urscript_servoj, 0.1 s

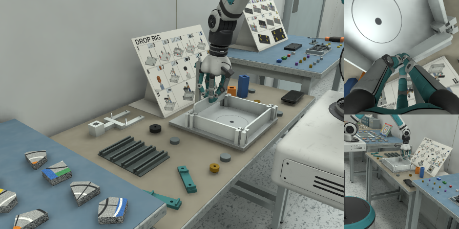R joints 25 29 111 5 37 -28, 525 -203 87, 7 2 -100, 100 -1 7, 8, tips 0 -6 148, 7 -2 151, 6 14 144, -6 14 144, -8 -2 147. Torso joints 626. Base. Camera 36 642 471, 56 -71 -42, -79 -62 0
servoj([0.4370, 0.4991, 1.9454, 0.0817, 0.6436, -0.4914])
rq_move(242)
set_thumb([0.000, -0.006, 0.148])
set_index([0.007, -0.002, 0.151])
set_middle([0.006, 0.014, 0.144])
set_ring([-0.006, 0.014, 0.144])
set_little([-0.008, -0.002, 0.147])
set_torso([0.626])
set_base([0.000, 0.000, 0.0000])

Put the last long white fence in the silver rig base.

servoj([0.4340, 0.5052, 1.9484, 0.0757, 0.6273, -0.4846])
rq_move(225)
set_thumb([0.000, 0.021, 0.127])
set_index([-0.035, 0.011, 0.116])
set_middle([-0.009, -0.013, 0.121])
set_ring([0.009, -0.013, 0.121])
set_little([0.024, 0.008, 0.117])
set_base([0.000, 0.000, -0.0003])
